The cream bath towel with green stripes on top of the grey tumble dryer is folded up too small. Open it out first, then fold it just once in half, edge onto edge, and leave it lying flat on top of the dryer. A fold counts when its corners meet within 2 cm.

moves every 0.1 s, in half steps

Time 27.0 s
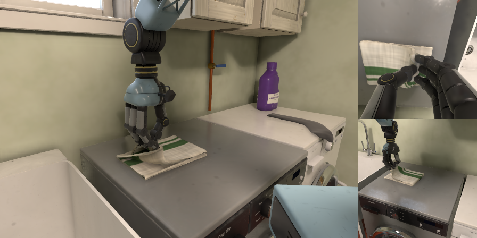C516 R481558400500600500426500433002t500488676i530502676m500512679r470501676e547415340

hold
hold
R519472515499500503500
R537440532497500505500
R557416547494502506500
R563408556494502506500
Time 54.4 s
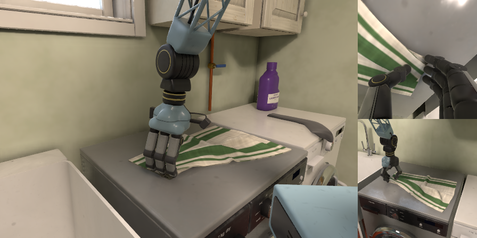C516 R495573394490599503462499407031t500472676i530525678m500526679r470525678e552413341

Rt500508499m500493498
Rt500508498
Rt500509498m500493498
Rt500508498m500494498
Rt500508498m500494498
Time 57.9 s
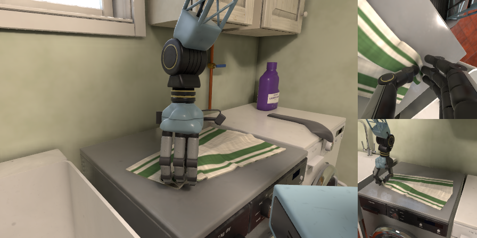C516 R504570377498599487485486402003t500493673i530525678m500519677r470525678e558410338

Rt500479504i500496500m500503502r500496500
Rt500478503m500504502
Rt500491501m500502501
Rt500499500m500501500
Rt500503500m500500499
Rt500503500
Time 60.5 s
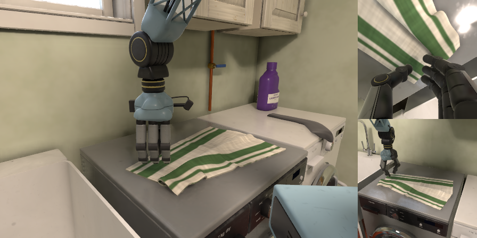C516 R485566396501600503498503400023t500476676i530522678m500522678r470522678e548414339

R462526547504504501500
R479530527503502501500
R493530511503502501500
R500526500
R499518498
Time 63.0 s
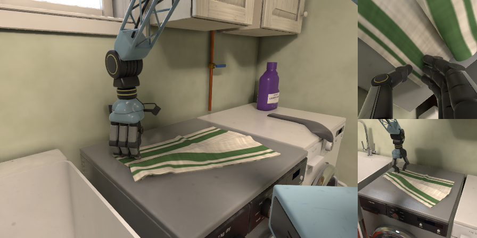C516 R464575421502600504476504403022t500476676i530522678m500521678r470521678e528434355

hold
hold
R501474489500498500500m500501500r500501500
R504448474500496500500
R511444442496484501500
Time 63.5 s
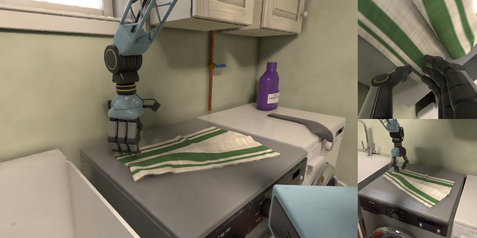C516 R464569419501600505477505403023t500476676i530522678m500522678r470522678e530431352

R519460412492474500500
R521476399490468501500
R522486395490466501500r500499500e535460464
R526498402491468499500
R526506410493472498500
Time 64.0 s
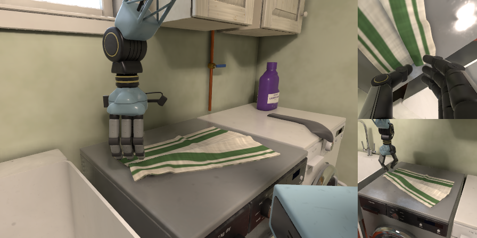C516 R470563393500600498505498400023t500476676i530521678m500522678r470522678e541419343

R527510418494474500500
R524510430496478499500
R513506456497486499500
hold
R500500500m500499500
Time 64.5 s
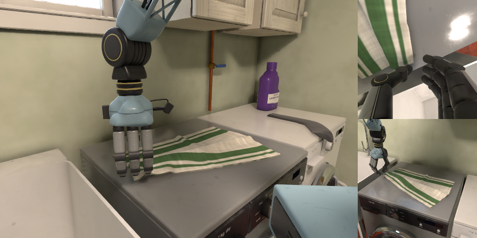C516 R475565379501600496521496402023t500476676i530521678m500522678r470521678e545416339

hold
R506500500
R529502506
R554502512500498500500
R572504517501496502500
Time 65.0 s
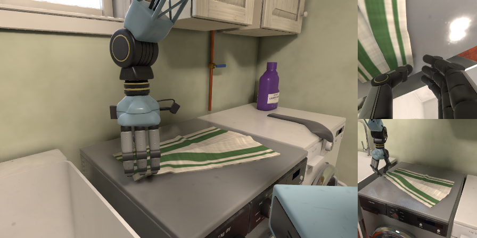C516 R480566380501600495521495402022t500476676i530522678m500521678r470521678e548414339

R577506518503496501500e534484496
R569514518e522490497
R553520517502498499500
R534528515
R520528510
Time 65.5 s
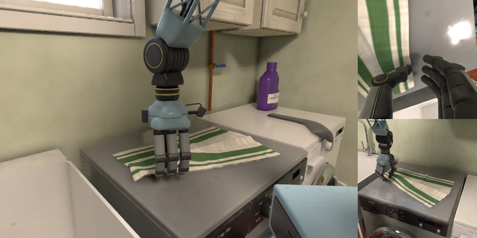C516 R496570385500600497524497403022t500476676i530521678m500521678r470521678e553412340

R508526506499500498500
R503520503
hold
hold
R500500500
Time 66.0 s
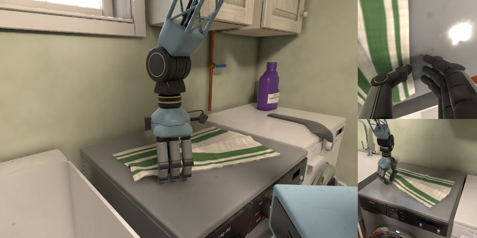C516 R497574386501600497524496403022t500476676i530522678m500521678r470521678e552414343

hold
R503500497
R516500484500496500500
R531500471500494500500
R539500465500494500500t500500499
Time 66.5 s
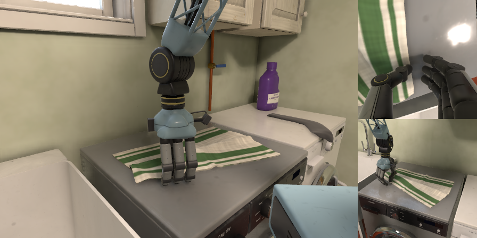C516 R501575383501600497526497403022t500476676i530522678m500521678r470521678e554413341

R539500463500494500500
R537500463498494501500
R537498463498494501500
R537500465500494500500
R537500465500494500500
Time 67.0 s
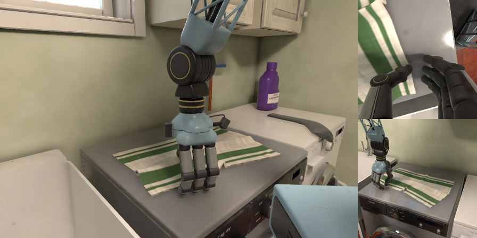C516 R511574373501600497531497405022t500476675i530521678m500521678r470521678e560409336

R537500463499494498500
R539498465499494498500t500500501
R537500463500494500500
R534500468498494501500
R523500480
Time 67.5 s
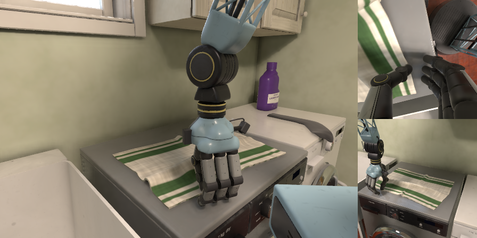C516 R521574364501600497537497407023t500476676i530521678m500521678r470521678e566405331

R508500493t500501500
Re494500494
hold
hold
hold
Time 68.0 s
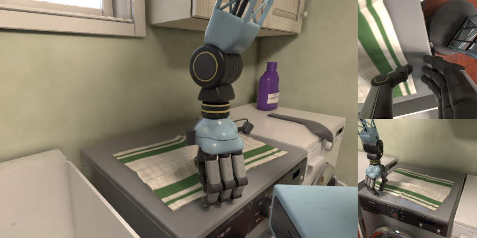C516 R522574363501600496537496407022t500476676i530522678m500521678r470521678e566405330

hold
R507480510500506500500
R515464522500512500500
R527470540500522500500
R536490556500530500500
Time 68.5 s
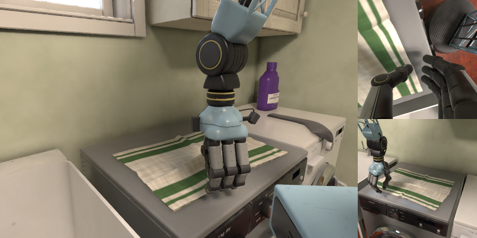C516 R526569369501600496525496403022t500476676i530522678m500521678r470521678e570403327

R541500563500532500500
R541502558500530500500
R535512544501520497500
R525524528501510497500
R513526515
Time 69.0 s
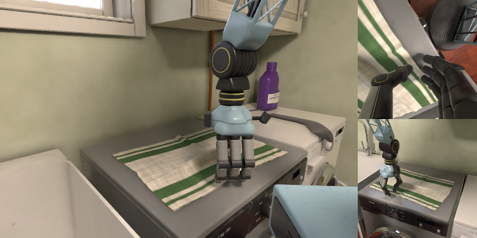C516 R535573382500600496506496400022t500476676i530521678m500521678r470521678e571405334

R506520506
R502512499
hold
hold
R500502500
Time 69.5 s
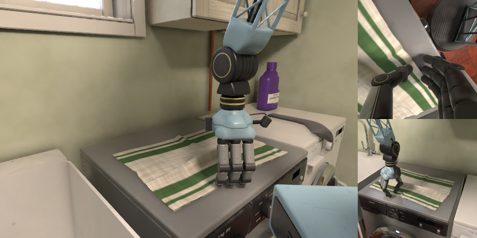C516 R535575382501600497506497400022t500477676i530522678m500521678r470521678e570406337

R500504500
Rt500499500
hold
hold
R507502489
R513502481
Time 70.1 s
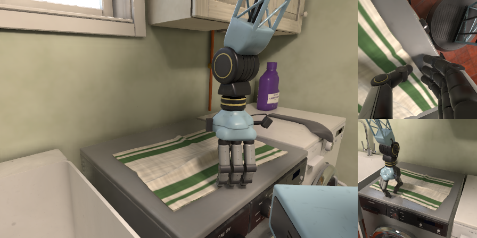C516 R536575381501600497506497400022t500476676i530522678m500521678r470521678e570406337

R518502478t500499500
R517502480
R510502486
Rr500501500
hold
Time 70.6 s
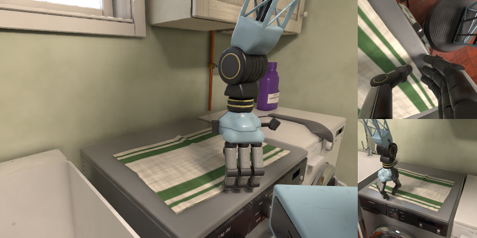C516 R539575378500600497506497400023t500476676i530522678m500521678r470521678e572405334

hold
R495480497t500498501i500502500m500502500r500502500
R486462494500498500500t500494501i500506500m500506500r500506500
R459464483501492502500t500491500i500509500m500509500r500509500
R433478475503486501500t500493500
